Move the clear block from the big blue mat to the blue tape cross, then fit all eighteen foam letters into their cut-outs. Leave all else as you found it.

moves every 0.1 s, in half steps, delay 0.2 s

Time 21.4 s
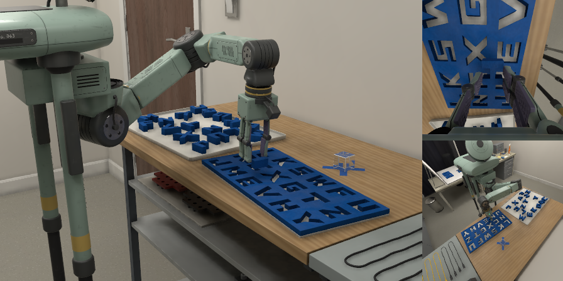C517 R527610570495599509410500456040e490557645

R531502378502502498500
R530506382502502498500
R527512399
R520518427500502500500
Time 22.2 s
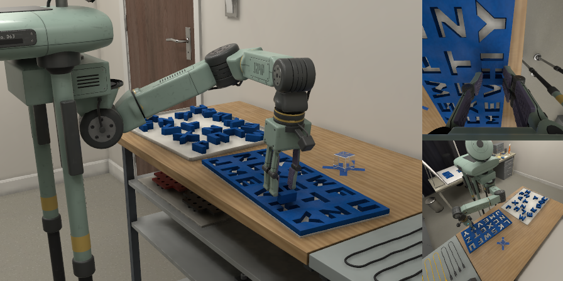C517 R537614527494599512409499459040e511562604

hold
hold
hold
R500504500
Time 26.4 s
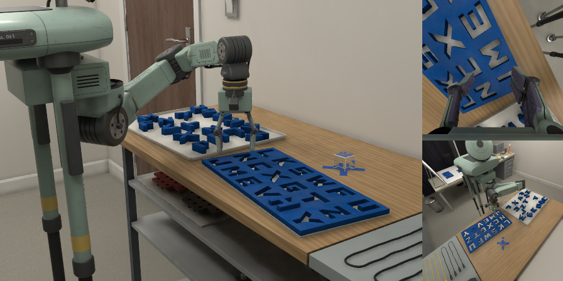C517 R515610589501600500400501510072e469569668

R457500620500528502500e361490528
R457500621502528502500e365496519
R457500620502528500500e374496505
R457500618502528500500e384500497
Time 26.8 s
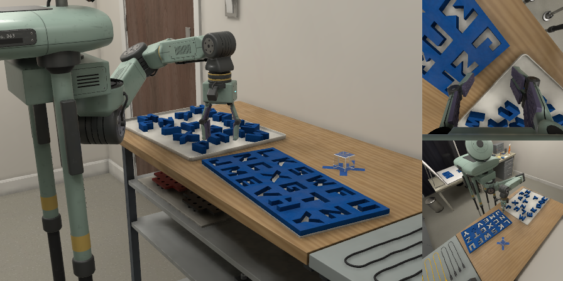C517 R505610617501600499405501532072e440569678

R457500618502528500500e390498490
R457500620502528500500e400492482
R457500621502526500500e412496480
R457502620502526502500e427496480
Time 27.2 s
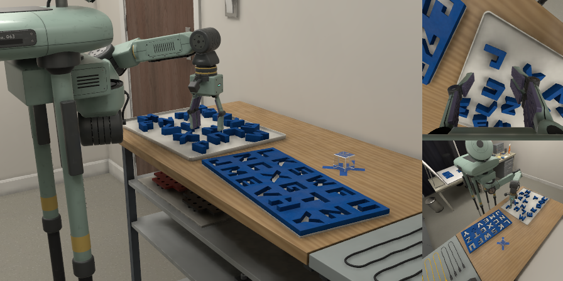C517 R496610642501600500414501551072e415569678

R457502620500528502500e439498480
R457502618502528500500e454510486
R464506597502522500500e467512491
R473512576502518500500e476490487
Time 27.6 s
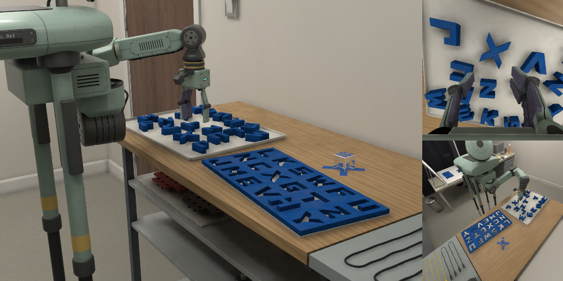C517 R486611668500600499427501568072e398569674

R485512550502512500500e486488491
R490512528502506500500e493500496
R497508512
hold
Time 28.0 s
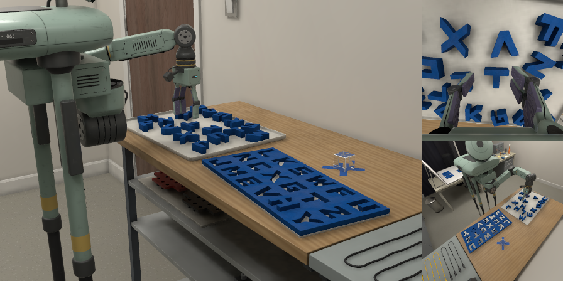C517 R480612685500600499437501577072e392569671

hold
hold
R502522500
R502540500
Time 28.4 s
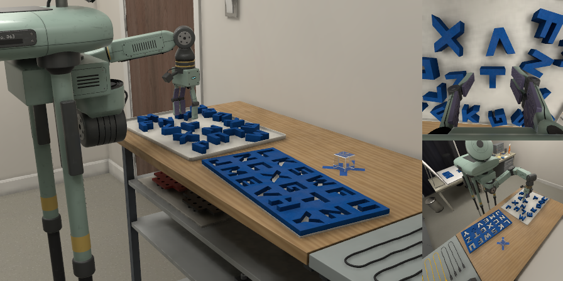C517 R479613686500600500437500578072e392570671

R500540502500502500500
R500526500
R500512500
hold
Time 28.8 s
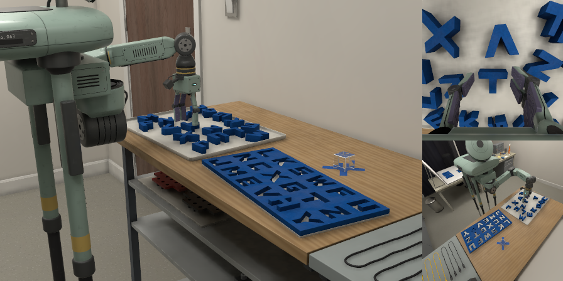C517 R480620686500600500438500578072e392573672

hold
R500500500500500500473
hold
hold
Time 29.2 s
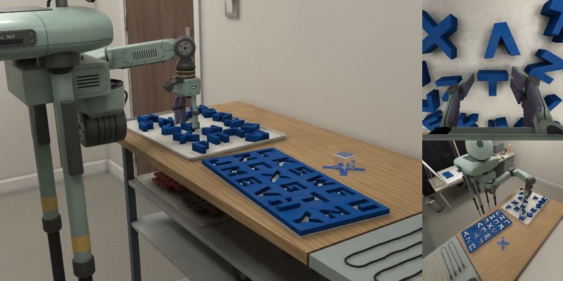C517 R480621687500600500438500578072e391574672

hold
hold
hold
R500502500
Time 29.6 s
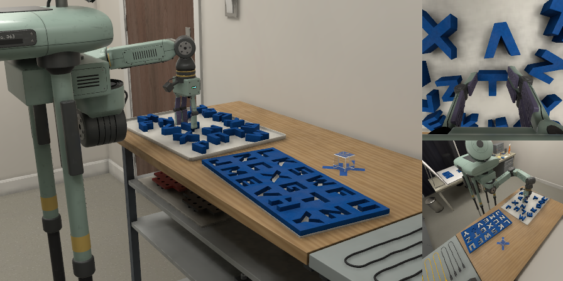C517 R480621687500600500438500578056e391574672

hold
R500502500
R500498500
R500488500
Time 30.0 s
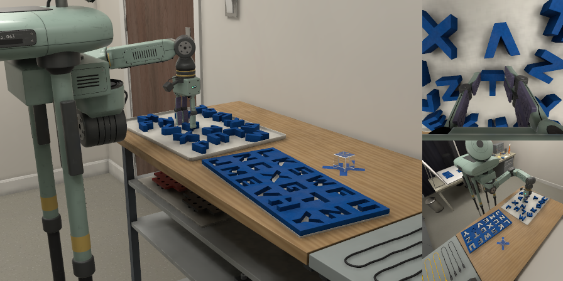C517 R480621687500600500438500578046e391574672

R500472500
R500466500
R500470500
R500480500
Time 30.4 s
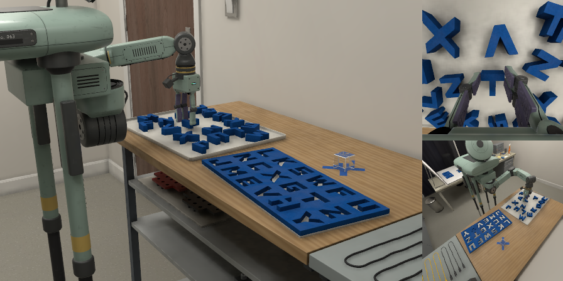C517 R480617687500600500438500579046e392572672

R500490500
hold
hold
R507492489500492498500
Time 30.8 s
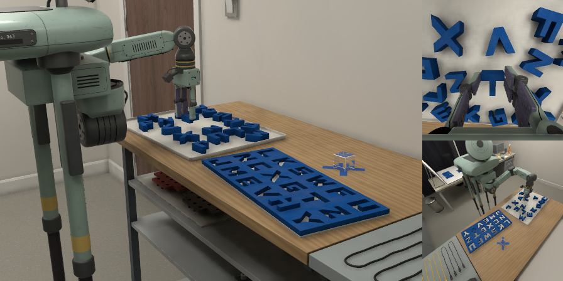C517 R480613686500600500438500579046e392570672

R514484474502484498500
R525484452502472498500
R536488430500460498500
R549492410498450498500e534452495
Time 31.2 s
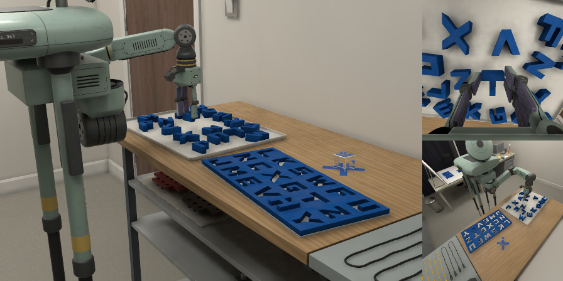C517 R482611683501600501432500573046e393569671

R556496394498442498500e549462503
R560500386498438498500e564488516
R560500386499438496500e575498521
R560500386499438496500e587500522
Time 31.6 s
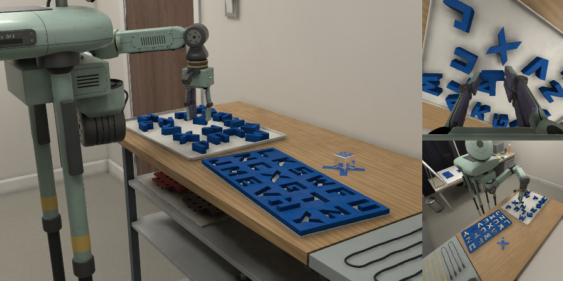C517 R491610666502600502412501547046e400560671

R558500388499440496500e598506518
R560500388497438495500e610510514
R560500386497438495500e620510506
R560500388497438495500e622504494
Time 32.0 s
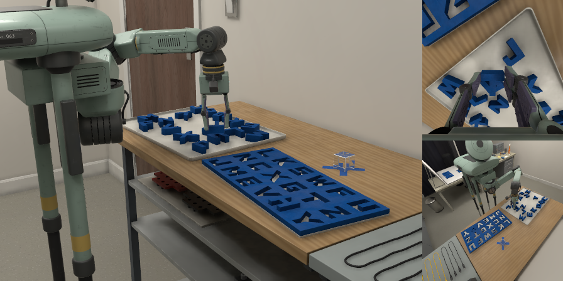C517 R503610642503600503400503504046e419560675

R560500388497438495500e623500482
R562500387495438495500e627502471
R560500388495438495500e623502462
R560500388495438495500e622506451
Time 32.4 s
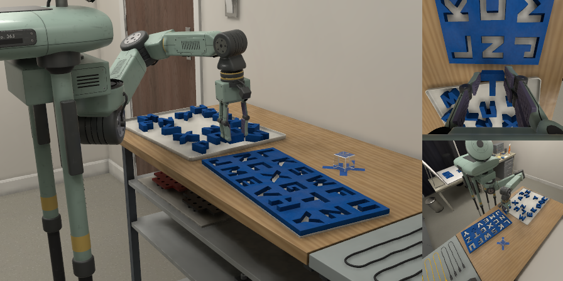C517 R518610614505600504412506453046e445560674

R560500388497438495500e614496439
R560502386495438495500e612502429
R559500390495440493500e599500424
R559500390495440493500e596510417
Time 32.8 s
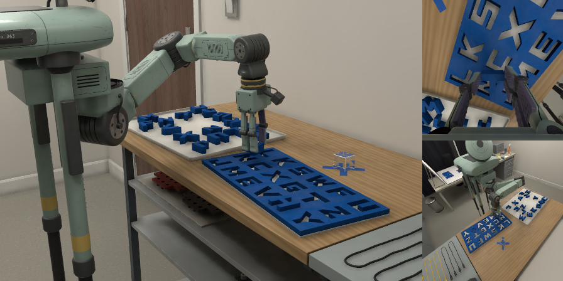C517 R530610590506600504442507419046e472560663

R562500389495438493500e588506407
R562500389495438495500e576496400
R563500385495436495500e565490394
R562502387493436492500e565514392
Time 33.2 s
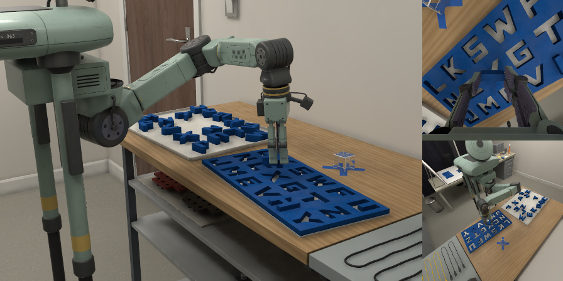C517 R543610566508600504483506402046e493561645

R559506392493440492500e556520394
R551512409495450493500e539512408
R538518433497460493500
R523522462497476493500
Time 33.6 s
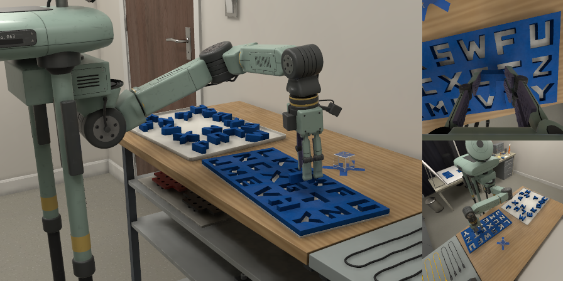C517 R555611542509600505527502404046e507562621

R513524489499490496500
hold
hold
R500500502
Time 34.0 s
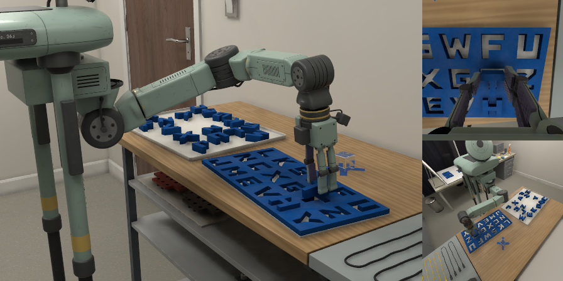C517 R559615535511599506542501409046e510563611

hold
hold
R500502500
R500506500
R500508500
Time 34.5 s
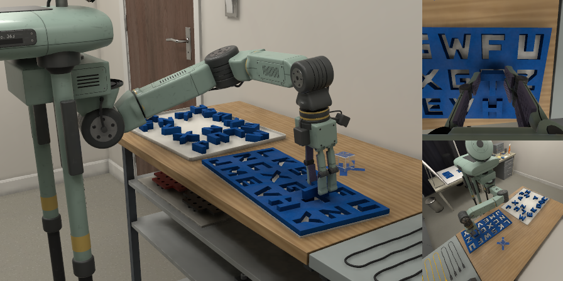C517 R559615535511599505542500409046e510564611

R500506500
R496504499
R495502497
R497504497497500505500
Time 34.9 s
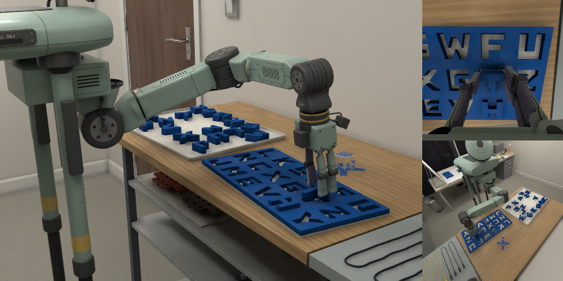C517 R559617535511599505542500409046e510564611

R502506500493500513500
R504508501492500517500
R504510501493500515500
R504510501496500509500
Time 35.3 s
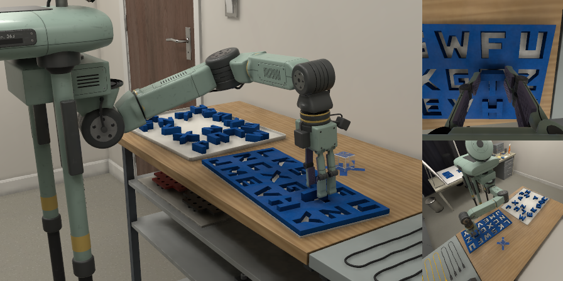C517 R559617535507600503542500409046e511565612

R502510500
R502510500
R500510502500500500521
R500508502
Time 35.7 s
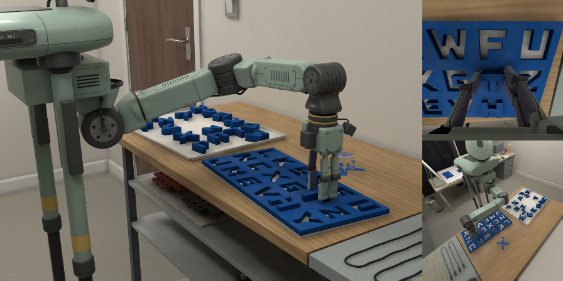C517 R560620535500600500542500409046e512569611

hold
hold
hold
hold
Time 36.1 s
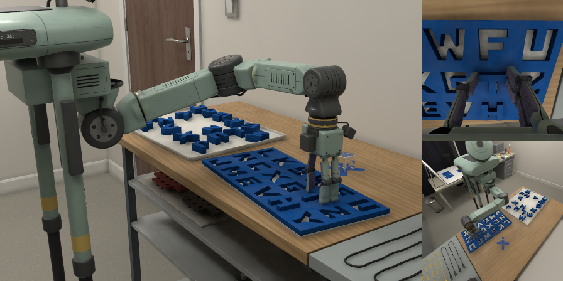C517 R560621535500600500542500409059e512569612

hold
hold
R500486500
R500474500
R497468505500498500500
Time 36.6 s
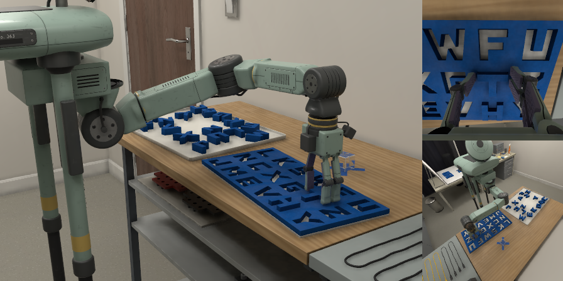C517 R560621535500600500542500409067e512569612

R492468517500498500496
R483470541500498500500
R469470567500498500500
R457478593500496500500
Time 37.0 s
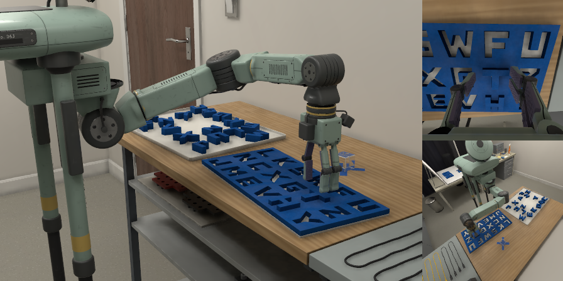C517 R559614538500600500543500410064e511566612

R449490608500496500500
R448498613500496502500e443502608
R446500615500496502500e438508605
R446500615502496502500e429508599
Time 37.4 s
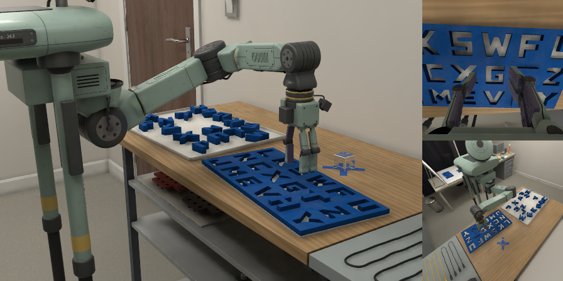C517 R551610555501600500545499411063e502563631

R443500618502496502500e419508595
R445500619502496502500e414512590
R445500617500496502500
R446502615500496502500
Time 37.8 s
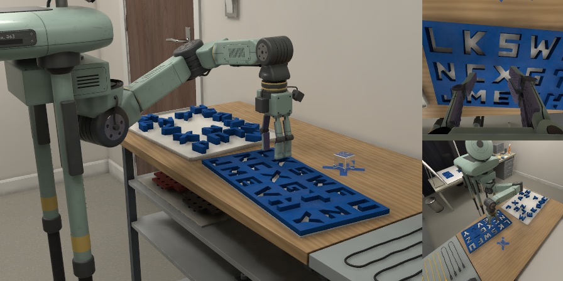C517 R538610583501600500548499412063e487564653

R446502613502496502500
R446500615502494502500
R446500615e386500544
R445500617500496502500e382496535
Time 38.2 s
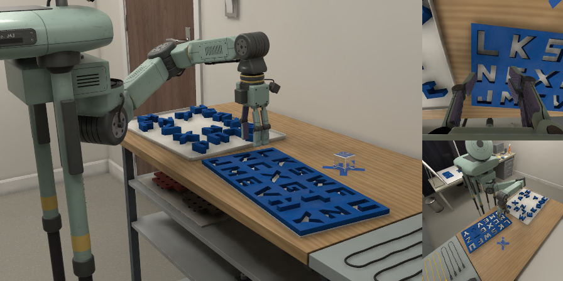C517 R526610607501600500551499414063e466568669

R446500615502496502500e391510529
R445502617502496502500e385498518
R449504611502496502500e392492507
R454506598e413502503
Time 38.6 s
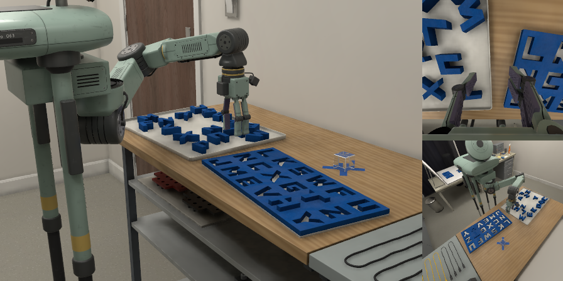C517 R514610632501600499553499415063e442569678

R465510574500496500500
R479514551
R488512526
R495508511
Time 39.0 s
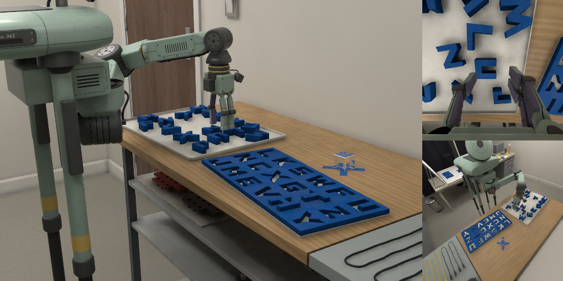C517 R505612651501600499556499417063e422570679

hold
hold
hold
R500520498
R500540498
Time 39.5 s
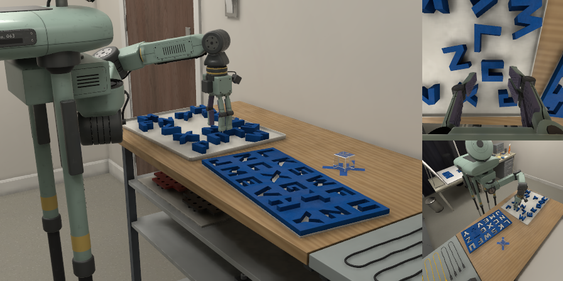C517 R504613653500600499556499417063e420572679

R500540500
R500526500
R500512500
hold
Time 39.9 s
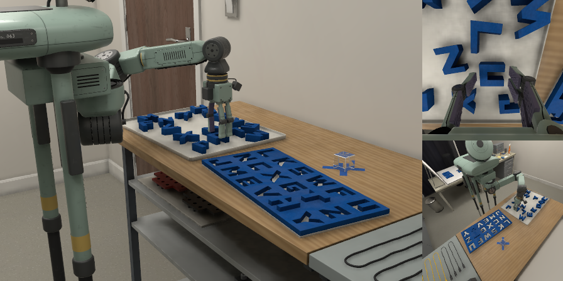C517 R505619653500600500556499417063e420575680

hold
R500500500502500500476
hold
hold
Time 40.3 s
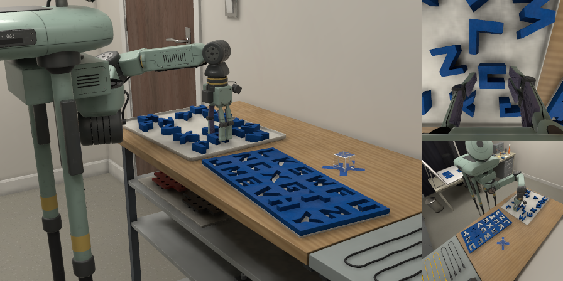C517 R505621653500600500556500417063e419575680

hold
hold
hold
hold
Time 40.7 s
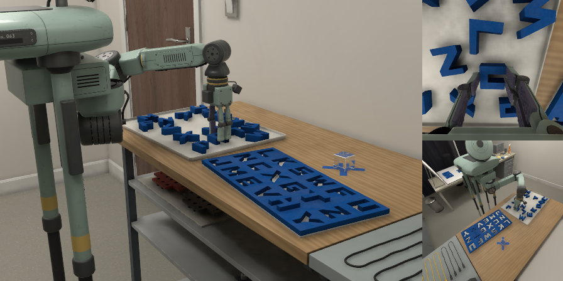C517 R505621653500600500556500417048e420575680

hold
R500500500
R500496500
R500486500
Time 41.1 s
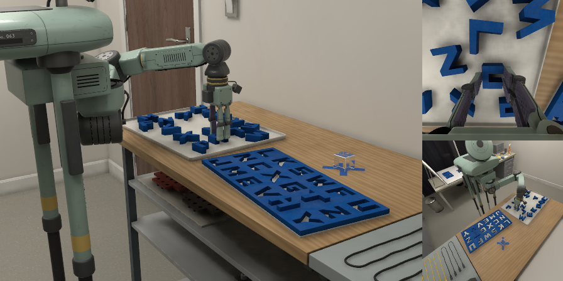C517 R505621653500600500556500417040e420575680

R500472500
R500468500
R500470500
R500478500
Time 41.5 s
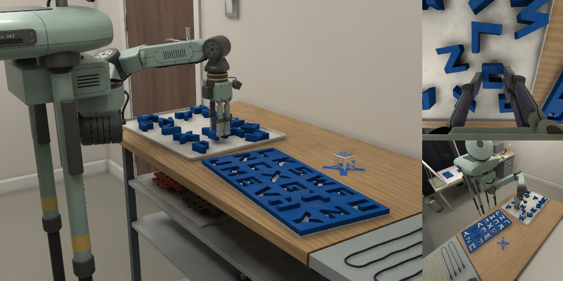C517 R505617653500600501556500417040e420573680

hold
hold
hold
hold
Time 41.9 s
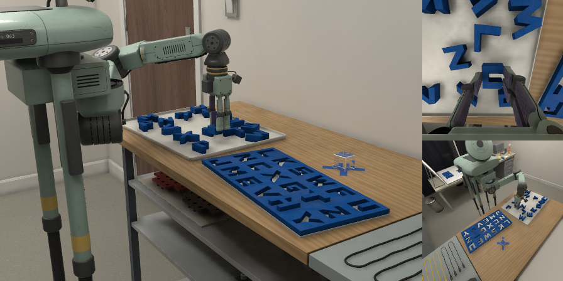C517 R505613653500600500556500417040e420571679

R507494489498496500500
R516486475496492499500
R527484453496484499500
R537488435498478500500
R550494413498474500500
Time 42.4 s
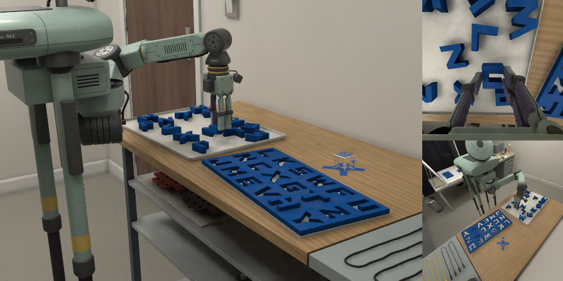C517 R506612651500600499558499419040e422570679

R559498400498470500500e585470484
R560500397496468499500e593472478
R562500395496468499500e603494478
R562500395496468499500e607500472
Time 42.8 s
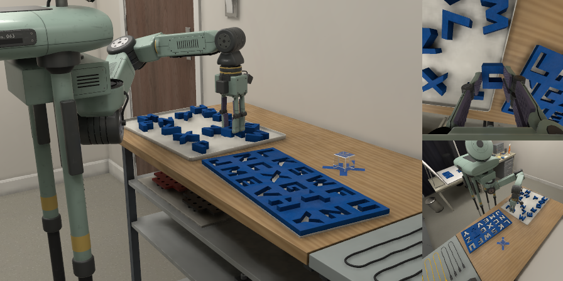C517 R516610634501600498572498431040e436563676

R563500393496468499500e608506467
R560500395496466499500e605508460
R560500395496466499500e599500450
R562500397496468499500e599508444
